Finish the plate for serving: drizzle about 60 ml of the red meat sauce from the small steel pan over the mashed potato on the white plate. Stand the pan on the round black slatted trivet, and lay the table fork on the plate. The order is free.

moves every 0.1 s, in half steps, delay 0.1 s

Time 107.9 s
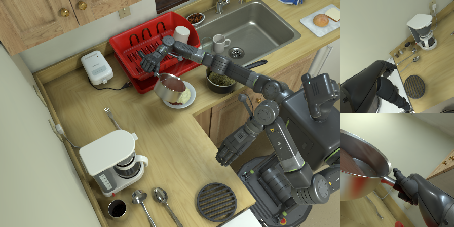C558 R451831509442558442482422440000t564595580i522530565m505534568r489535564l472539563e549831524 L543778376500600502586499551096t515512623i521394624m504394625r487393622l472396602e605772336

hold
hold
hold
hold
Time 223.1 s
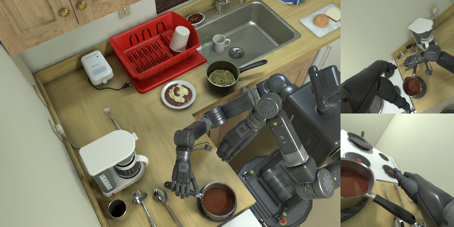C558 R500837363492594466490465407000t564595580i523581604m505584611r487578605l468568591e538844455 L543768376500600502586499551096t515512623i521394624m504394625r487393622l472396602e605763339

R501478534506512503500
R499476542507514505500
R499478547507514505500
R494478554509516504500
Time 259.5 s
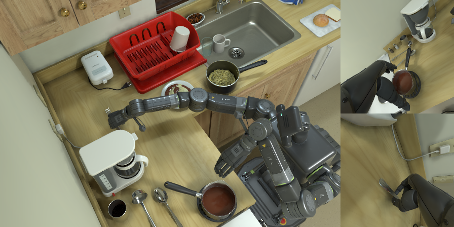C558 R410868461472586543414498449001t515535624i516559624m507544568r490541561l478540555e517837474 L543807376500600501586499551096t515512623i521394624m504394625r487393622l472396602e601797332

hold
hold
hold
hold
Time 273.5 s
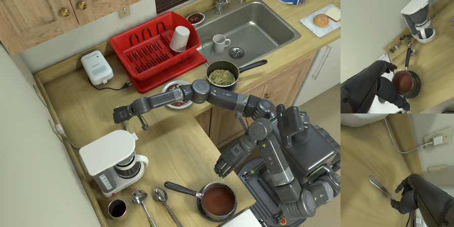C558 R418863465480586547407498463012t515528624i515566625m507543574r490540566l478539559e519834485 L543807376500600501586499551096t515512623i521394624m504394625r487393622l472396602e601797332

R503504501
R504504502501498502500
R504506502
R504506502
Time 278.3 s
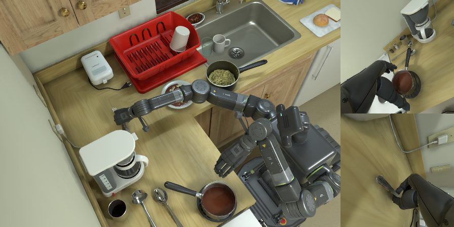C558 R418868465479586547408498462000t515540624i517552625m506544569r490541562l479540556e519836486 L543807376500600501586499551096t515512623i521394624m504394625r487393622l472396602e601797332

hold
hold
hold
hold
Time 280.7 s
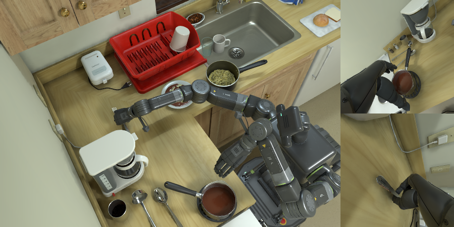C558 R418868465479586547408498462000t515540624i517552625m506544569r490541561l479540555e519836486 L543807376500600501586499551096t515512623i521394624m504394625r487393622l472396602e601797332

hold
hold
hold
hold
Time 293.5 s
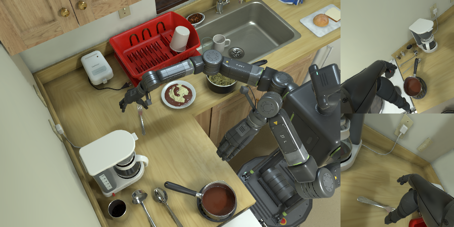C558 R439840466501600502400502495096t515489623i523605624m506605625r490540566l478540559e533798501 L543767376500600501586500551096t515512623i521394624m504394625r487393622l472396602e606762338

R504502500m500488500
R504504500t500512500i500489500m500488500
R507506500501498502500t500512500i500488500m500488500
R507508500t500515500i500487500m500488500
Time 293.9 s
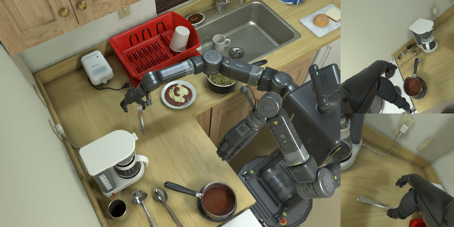C558 R439841466501600502400501494067t515506624i523587625m506589625r490540566l478540559e534799502 L543767376500600501586500551096t515512623i521394624m504394625r487393622l472396602e606762338

R507510500500498500500t500513500i500488500m500488500
R507510500500496500500t500510500i500488500m500488500
R507512500t500509500i500489500m500488500
R507516500500496500500t500507500i500495500m500495500
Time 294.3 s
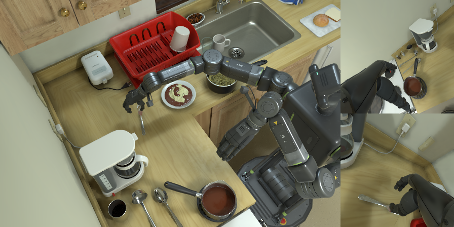C558 R440844466501600502400501492036t515521624i523571625m506574625r490540566l478540559e534800503 L543767376500600501586500551096t515512623i521394624m504394625r487393622l472396602e606762338

R507518500t500503500i500497500m500495500
R506518503500496500500t500499500m500499500
R508518502t500506498i500495499m500495498r500500499
R508520502498496501500t500502500i500499500m500498500r500500501
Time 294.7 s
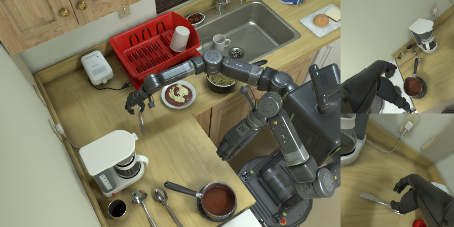C558 R440849467501600502401501490027t515525624i523567625m506568625r490540566l478540559e535802505 L543767376500600501586500551096t515512623i521394624m504394625r487393622l472396602e606762338

R510520501500496500500t500507499i500497499m500497499r500501500
R508518502500496500500t501511498i500495499m500495499r500500497l500500498
R509518499500496500500t500498500i500502500m500500501r499500500l500499500
R509520499500496500500m500502501r500500501
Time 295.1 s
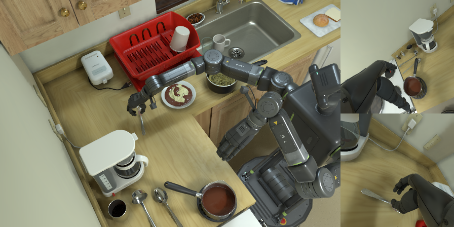C558 R442853467501600502401501487013t516535623i523562624m506563624r490540564l478540558e535804506 L543767376500600501586500551096t515512623i521394624m504394625r487393622l472396602e606762338

R507518500500496500500t499492502r500500502
R508518502500496500500
R508518502
R507514500500496500500
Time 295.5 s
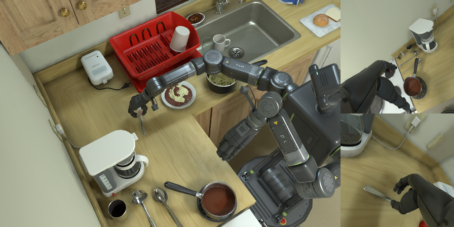C558 R443858468501600502401502484024t515527625i523566625m506566625r490540566l478539559e536806507 L543767376500600501586500551096t515512623i521394624m504394625r487393622l472396602e606762338

R506512499
R506510499
R506510499500498500500
R505506501
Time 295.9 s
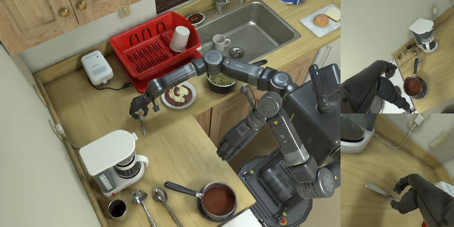C558 R443861468501600502401502483025t515527625i523566625m506567625r490540566l478539559e536807508 L543767376500600501586500551096t515512623i521394624m504394625r487393622l472396602e606762338

R505502501
R504500500
hold
hold
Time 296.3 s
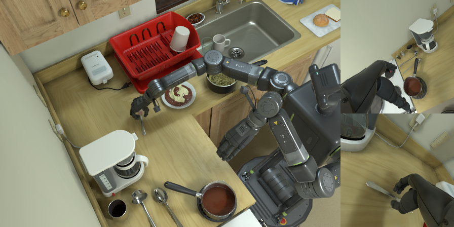C558 R444862468501600502402502482025t515527625i523566625m506567625r490540566l478539559e536807508 L543767376500600501586500551096t515512623i521394624m504394625r487393622l472396602e606762338

Rt500502500i500501501
Rt500504500i500497501m500496500
Rt500503499i501500500m500499500
R503498498501500502500t501510498i500496499m500495499r500500499l501501499
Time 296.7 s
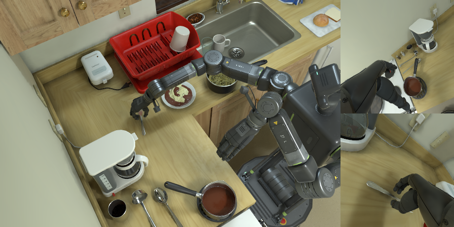C558 R444862468501600502402502482023t515529625i523567626m506566625r490540566l478539559e536807508 L543767376500600501586500551096t515512623i521394624m504394625r487393622l472396602e606762338

R502502499t500501500m500499500r499500500l501500500
R503504501r500500501
R503504501503500501500r500500501l500500501
R502502499e497494495
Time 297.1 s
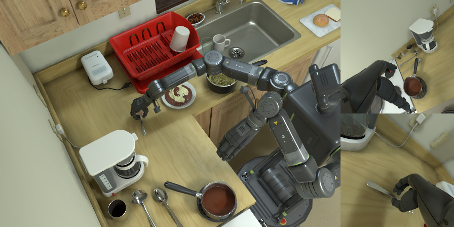C558 R444863468501600502402501482016t515532624i523563625m506563625r490540566l479539559e536808508 L543767376500600501586500551096t515512623i521394624m504394625r487393622l472396602e606762338

R501504497503498501500
R501504497 L503498498502500499500
R503506498503500501500
R502504499
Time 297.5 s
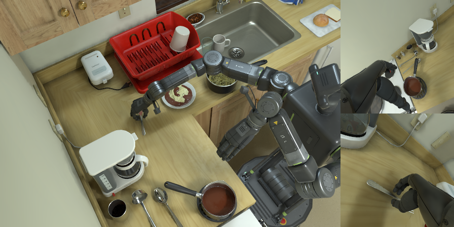C558 R443865468501600504402501481017t515531625i523563625m506563625r490540566l479539560e536807507 L543767376500600502586499551096t515512623i521394624m504394625r487393622l472396602e606762338

R502504499503500501500
R502502499
R502502499503500501500
R501500497
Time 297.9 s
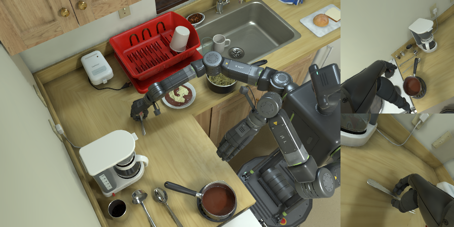C558 R443866468500600505402501482017t515531625i523563625m506563625r490540566l479539560e536807506 L543767376500600502586499551096t515512623i521394624m504394625r487393622l472396602e606762338

R502500499
R502498499
hold
hold
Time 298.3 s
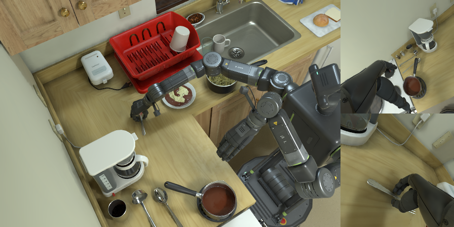C558 R443867468500600506402501482017t515531625i523563625m506563625r490540566l479539560e535808506 L543767376500600502586499551096t515512623i521394624m504394625r487393622l472396602e606762338

Rt500501500i500501501
Rt500505500i500497501m500495500
R504496500i500496500
Ri500494500m500495500
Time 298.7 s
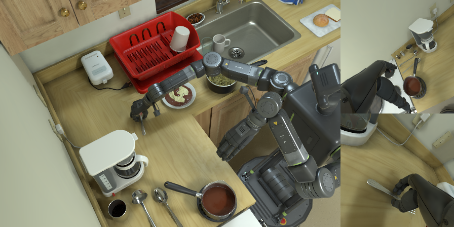C558 R443867468500600506402501482016t515532625i523563626m506562625r490540566l479539560e535808506 L543767376500600502586499551096t515512623i521394624m504394625r487393622l472396602e606762338

Rt500505499i500497499m500498499r500500499l500500499
Rt500501500i500498500m500499500l501500500
Rt500504499i500498499m500498499l500500499
Rr500500498l500500498
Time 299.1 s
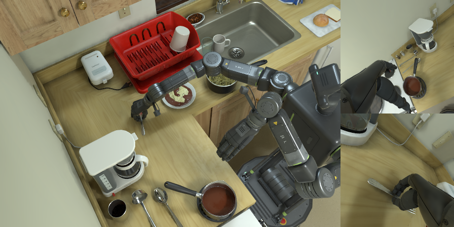C558 R443867468500600506402501482007t515536625i524558625m506558625r490540566l479539559e535808506 L543767376500600502586499551096t515512623i521394624m504394625r487393622l472396602e606762338

Rt500504498m500497499r500500497
Rt500504499l501500498
Rr500501498l501501498
Rr500501498
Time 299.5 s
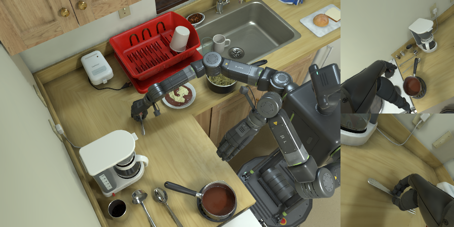C558 R443867468500600506402501482006t515537624i524558625m506557625r490540563l479539557e535808506 L543767376500600502586499551096t515512623i521394624m504394625r487393622l472396602e606762338

hold
Rl500500499
Rt500503499i500499500m500499500
Rt500502499l500500501
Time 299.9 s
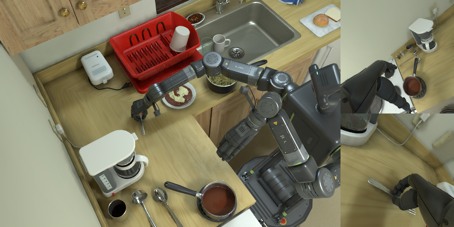C558 R443867468500600506402501482006t515537624i524558625m507557625r490541562l479540556e535808506 L543767376500600502586499551096t515512623i521394624m504394625r487393622l472396602e606762338

Rr500500501
Rt500501500
Ri499500500r500500502l500499501
Rt500502500
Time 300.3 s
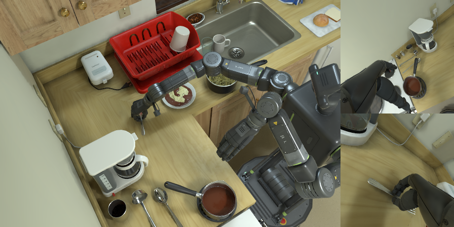C558 R443867468500600506402501482007t515536624i524558625m507558625r490541562l479540556e535808506 L543767376500600502586499551096t515512623i521394624m504394625r487393622l472396602e606762338

hold
hold
Rt501503499i500499500
Rt501504499m500498499r500500499
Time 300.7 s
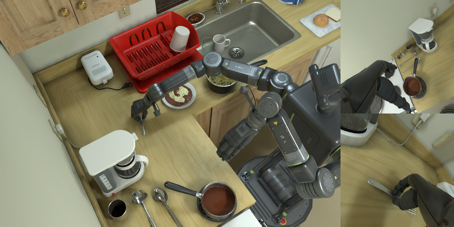C558 R443867468500600506402501482007t515536625i523558625m507558626r490541563l478539557e535808506 L543767376500600502586499551096t515512623i521394624m504394625r487393622l472396602e606762338

Rt501505498i500497499m500497498r500500498l500501499
hold
Rm499497499l501501498
hold
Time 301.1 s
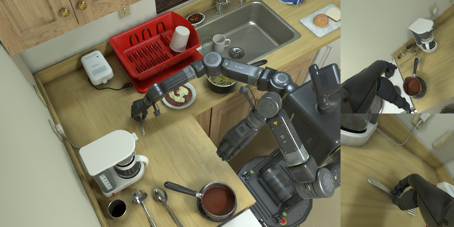C558 R443867468500600506402501482005t516537624i523557625m507557625r490541562l478540556e535808506 L543767376500600502586499551096t515512623i521394624m504394625r487393622l472396602e606762338

Rt500505499i500499500r500501499
hold
hold
hold
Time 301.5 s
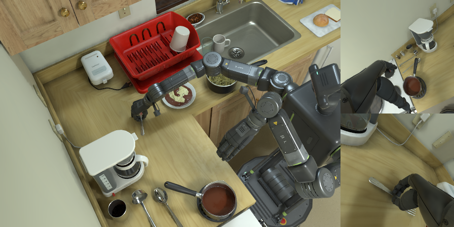C558 R443867468500600506402501482005t516537624i524558626m506557625r490541561l479540555e535808506 L543767376500600502586499551096t515512623i521394624m504394625r487393622l472396602e606762338

hold
R503494498
R503492498
R503490501
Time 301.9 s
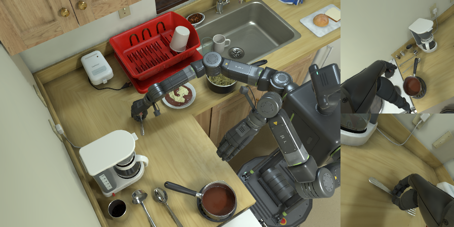C558 R443867468500600506402501482005t516537624i524558626m506557625r490542561l479540555e535807506 L543767376500600502586499551096t515512623i521394624m504394625r487393622l472396602e606762338

R503490501
R502488499t499504499i500497499
R503486498
R503486498
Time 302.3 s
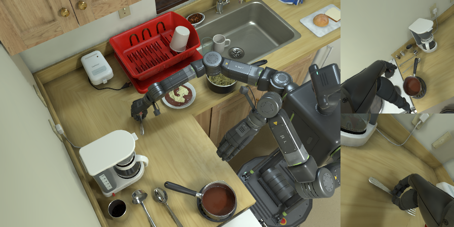C558 R443866468500600506402501482005t515537624i524558626m506557625r490542561l479540555e536807506 L543767376500600502586499551096t515512623i521394624m504394625r487393622l472396602e606762338

R505484501
R508484502500498500500
R512484505500496500500
R516484504500496500500
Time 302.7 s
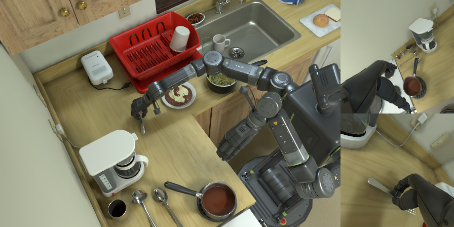C558 R443863468500600506402501481005t515537625i524557625m506557625r490542561l479540555e536806507 L543767376500600502586499551096t515512623i521394624m504394625r487393622l472396602e606762338

R517484506500496500500
R518484508500494500500
R518484508500494500500
R519484510500494500500
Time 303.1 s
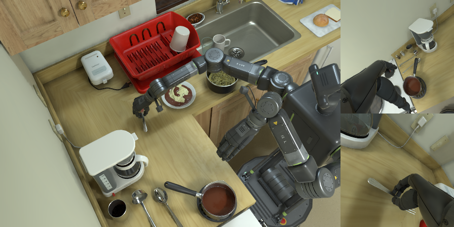C558 R447860470500600506403501477005t515537625i524557625m506557625r490542561l479540555e539805512 L543767376500600502586499551096t515512623i521394624m504394625r487393622l472396602e606762338

R521486509500494500500
R520486511500494500500
R518486508500494500500t501505498
R517486509500494500500
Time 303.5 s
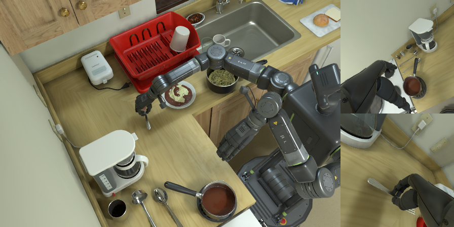C558 R450858472499600506404501473005t515537625i524557625m506557625r490542561l479540555e541805516 L543767376500600502586499551096t515512623i521394624m504394625r487393622l472396602e606762338

R515488505
R513490506500496500500
R511494503
R508496502
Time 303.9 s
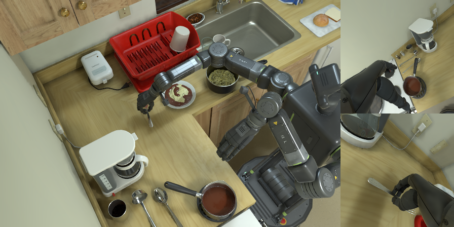C558 R452857473499600506405501470005t515537624i524557625m506557625r490542561l479540555e543805518 L543767376500600502586499551096t515512623i521394624m504394625r487393622l472396602e606762338

hold
hold
hold
R504496500
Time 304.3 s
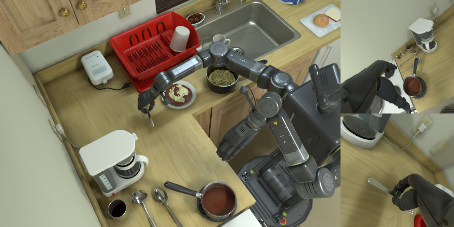C558 R453857474499600506405501470005t515537624i524557625m506557625r490542561l479540555e543805519 L543767376500600502586499551096t515512623i521394624m504394625r487393622l472396602e606762338

R507498500500498500500
R509496504
R512496505500498500500
R515496505500496500500
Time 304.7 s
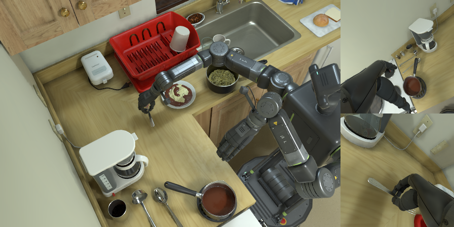C558 R453857474499600506405501469005t515537624i524557625m506557625r490542561l479540555e544805519 L543767376500600502586499551096t515512623i521394624m504394625r487393622l472396602e606762338

R518496508
R522498510498494501500
R524498514498494501500
R526498513499494498500
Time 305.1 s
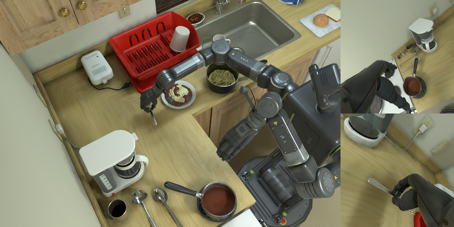C558 R457857476499600505406501466005t515537624i524557625m506557625r490542561l479540555e547805524 L543767376500600502586499551096t515512623i521394624m504394625r487393622l472396602e606762338

R527496515499494498500
R528496516499492498500
R529496518497492499500
R531494517497492499500
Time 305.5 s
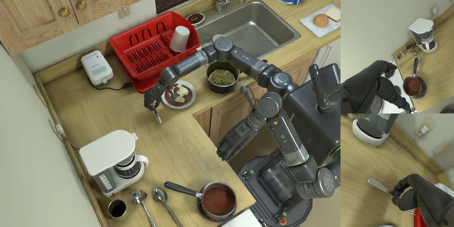C558 R462857480500600505408502461005t515537624i524557625m506557625r490542561l479540555e551805528 L543767376500600502586499551096t515512623i521394624m504394625r487393622l472396602e606762338

R532494516500492500500
R532496516500492500500
R532496516499492498500
R532496519499492498500
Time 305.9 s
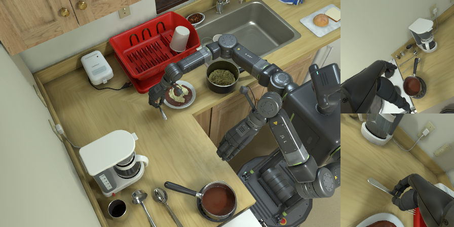C558 R467856483499600504410501457005t515537624i524557625m506557625r490542561l479540555e555805532 L543767376500600502586499551096t515512623i521394624m504394625r487393622l472396602e606762338

R532496519497492499500
R531498517497492499500
R530498515497492499500
R529498514500492500500
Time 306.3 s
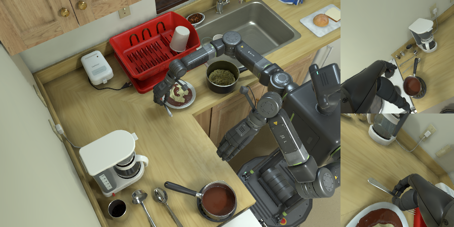C558 R473856487500600503412501452005t515537624i524557625m506557625r490542561l479540555e561805536 L543767376500600502586499551096t515512623i521394624m504394625r487393622l472396602e606762338

R528498516500494500500
R526500513499494498500
R524502514499494498500
R523504512499494498500
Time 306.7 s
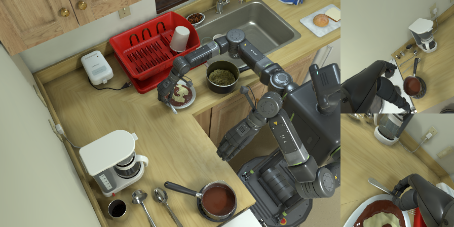C558 R479857490500600502415501447005t515537624i524557625m506557625r490542561l479540555e567804540 L544767376500600502586499551096t515512623i521394624m504394625r487393622l472396602e606762338

R522506510
R520506507500496500500
R516504507500496500500
R512504505
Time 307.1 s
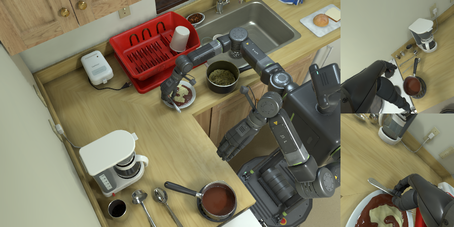C558 R483858493500600502417501445005t515537624i524557625m506557625r490542561l479540555e570804542 L544767376500600502586499551096t515512623i521394624m504394625r487393622l472396602e606762338

R509504504500498500500
R505506501 L502498499
R502504499
R501504497
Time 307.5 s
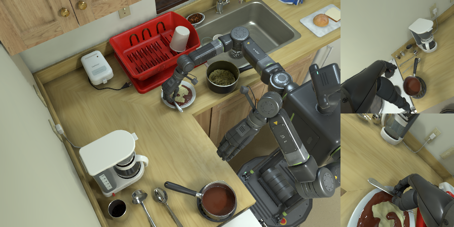C558 R484860493500600502418501443005t515537624i524557625m506557625r490542561l479540555e571804542 L544767376500600502586499551096t515512623i521394624m504394625r487393622l472396602e606762338

hold
R503500498
hold
hold
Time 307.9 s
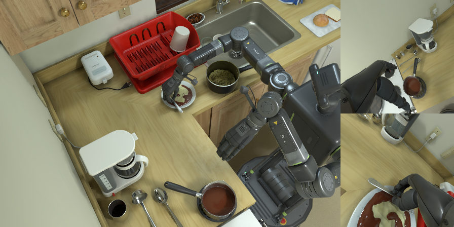C558 R484861493501600502418501443005t515537624i524557625m506557625r490542561l479540555e571804542 L543767376500600502586499551096t515512623i521394624m504394625r487393622l472396602e606762338

R502498499
hold
hold
hold
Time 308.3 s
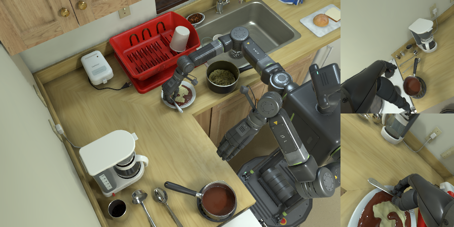C558 R484861493501600502418501443005t515537624i524557625m506557625r490542561l479540555e571804542 L543767376500600502586499551096t515512623i521394624m504394625r487393622l472396602e606762338

hold
hold
R501498497
hold
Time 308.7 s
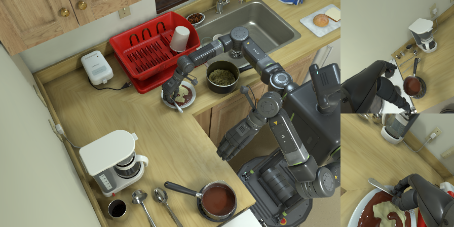C558 R484861493501600502418501443005t515537624i524557625m506557625r490542561l479540555e571804542 L543767376500600502586499551096t515512623i521394624m504394625r487393622l472396602e606762338

hold
hold
hold
hold
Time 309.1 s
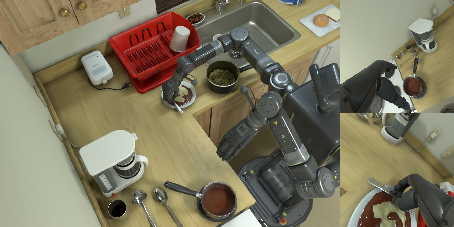C558 R484861493501600502418501443005t515537624i524557625m506557625r490542561l479540555e571804542 L543767376500600502586499551096t515512623i521394624m504394625r487393622l472396602e606762338

R501498497
hold
R501500497
R502502499
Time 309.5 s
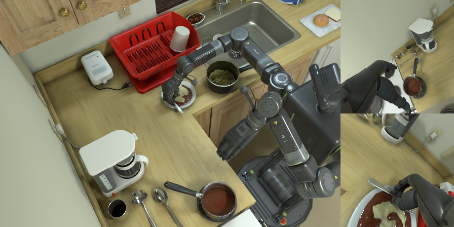C558 R484861493501600502418501443005t515537624i524557625m506557625r490542561l479540555e570804542 L543767376500600502586499551096t515512623i521394624m504394625r487393622l472396602e606762338

R502502499
R502502499
hold
R502502499
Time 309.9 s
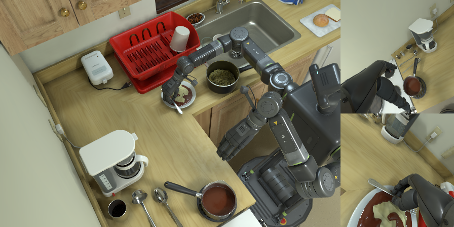C558 R484862493500600502418501443005t515537624i524557625m506557625r490542561l479540555e570804542 L544767376500600502586499551096t515512623i521394624m504394625r487393622l472396602e606762338

hold
hold
hold
hold
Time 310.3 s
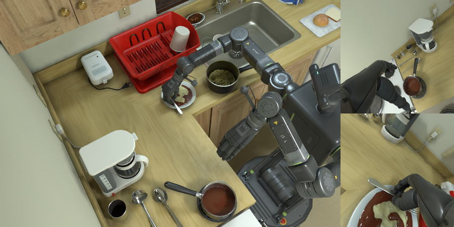C558 R484863493501600502418501443004t515537624i524557625m506557625r490542561l479540555e570804542 L543767376500600502586499551096t515512623i521394624m504394625r487393622l472396602e606762338

hold
hold
hold
hold
